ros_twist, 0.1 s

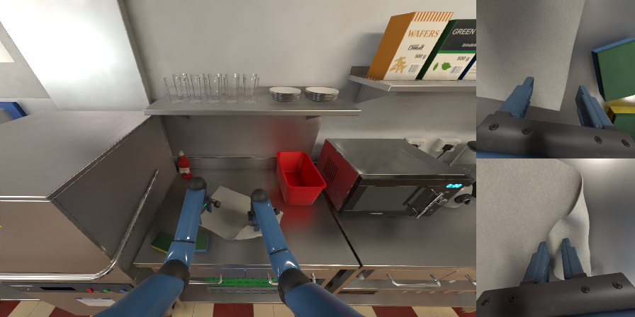R 587 -87 15, 0 0 -100, -99 -14 0, 23. L 611 178 68, 3 0 -100, -87 49 -3, 68. Camera 118 1 773, 82 1 -58, 1 -100 0

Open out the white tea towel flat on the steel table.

right_twist: {linear: {x: -0.019, y: -0.009, z: -0.003}, angular: {x: 0.00, y: 0.00, z: 0.00}}
right_gripper: {position: 0.013}
left_twist: {linear: {x: 0.000, y: 0.000, z: 0.000}, angular: {x: 0.00, y: 0.00, z: 0.00}}
left_gripper: {position: 0.068}
